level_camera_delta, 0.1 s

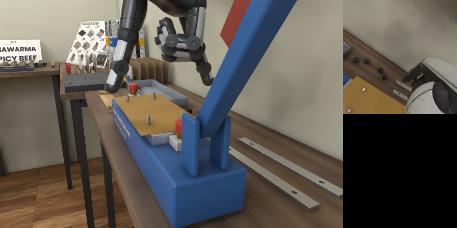R -13 75 422, 0 100 0, 94 0 33, 100, tips 21 -16 175, 21 149 176, 9 62 107, -14 58 94, -31 56 84. Base. Camera 205, 0 31 95, 100 0 0

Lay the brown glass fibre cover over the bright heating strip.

R501500499500500500494t501507502i500496501m500501498r500500500l500500500 B500500500
